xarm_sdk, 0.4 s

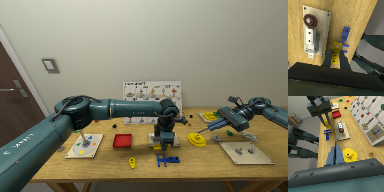R 460 -330 964, -1 82 -58, 100 0 -1, 4. L 415 -93 898, 0 0 -100, -100 1 0, 23. Base. Camera 121 -1 1312, 89 -1 -46, -1 -100 0
right.set_servo_cartesian([460.2, -329.9, 964.3, -179.4, -54.9, 89.7])
right.set_gripper_position(34)
left.set_servo_cartesian([414.6, -93.3, 897.7, -179.8, -0.1, -90.3])
left.set_gripper_position(180)
base.move(0.0, 0.0, 0.0)

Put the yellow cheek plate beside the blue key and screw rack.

right.set_servo_cartesian([460.2, -329.9, 964.4, -179.4, -54.9, 89.7])
right.set_gripper_position(3)
left.set_servo_cartesian([392.1, -87.6, 863.6, -180.0, 0.0, -90.3])
left.set_gripper_position(135)
base.move(-0.2, 0.0, 0.0)
